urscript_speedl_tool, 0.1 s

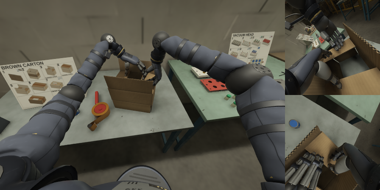R 21 354 453, -68 73 6, 73 68 -6, 15, tips 15 31 124, 21 61 125, 4 62 125, -12 63 122, -28 65 109. L -46 353 502, 12 99 -1, -99 12 9, 96, tips 13 13 122, 21 -106 124, 4 -106 125, -12 -106 122, -27 -103 103. Base. Head 9 47. Camera 1357, 0 73 68, 100 0 0

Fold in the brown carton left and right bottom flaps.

speedl(in_tool([0.001, 0.005, 0.015, -0.15, 0.01, -0.01]), a=5) # right
rq_move(207) # right
set_thumb([0.000, 0.000, 0.000]) # right
set_index([0.008, 0.011, 0.003]) # right
set_middle([0.000, 0.000, 0.000]) # right
set_ring([0.000, 0.000, 0.000]) # right
set_little([0.000, 0.000, 0.000]) # right
speedl(in_tool([0.001, -0.004, 0.065, -0.35, -0.02, -0.04]), a=5) # left
rq_move(26) # left
set_thumb([0.000, 0.000, 0.000]) # left
set_index([0.000, 0.000, 0.000]) # left
set_middle([0.000, 0.000, 0.000]) # left
set_ring([0.000, 0.000, 0.000]) # left
set_little([0.000, 0.000, 0.000]) # left
set_base([0.000, 0.000, 0.00])
set_head([0.00, 0.00])
